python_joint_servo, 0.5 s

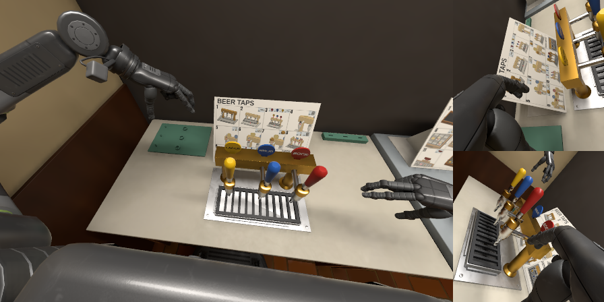R joints 107 114 -111 112 142 -72 -84, 251 -387 223, 14 38 -91, 31 86 40, 96, tips 15 -12 123, 24 104 125, 7 106 125, -10 40 66, -21 39 60. L joints 99 65 -80 109 111 -70 -20, 420 215 332, 0 0 -100, -42 91 0, 96, tips 15 12 123, 24 -106 124, 6 -106 125, -10 -40 66, -21 -39 59. Torso joints 320. Base. Head 7 52. Camera 75 8 624, 60 7 -80, 12 -99 0
right.servo_j([1.871, 1.994, -1.939, 1.950, 2.478, -1.252, -1.461])
right.gripper.move(0.096)
right.move_thumb(0.015, -0.012, 0.123)
right.move_index(0.024, 0.104, 0.125)
right.move_middle(0.007, 0.106, 0.125)
right.move_ring(-0.010, 0.040, 0.066)
right.move_little(-0.021, 0.039, 0.060)
left.servo_j([1.727, 1.128, -1.390, 1.899, 1.939, -1.227, -0.345])
left.gripper.move(0.096)
left.move_thumb(0.015, 0.012, 0.123)
left.move_index(0.024, -0.106, 0.124)
left.move_middle(0.006, -0.106, 0.125)
left.move_ring(-0.010, -0.040, 0.066)
left.move_little(-0.021, -0.039, 0.059)
torso.move(0.320)
base.move(0.000, 0.000, 0.000)
head.move(0.119, 0.902)

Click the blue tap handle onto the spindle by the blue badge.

finish()
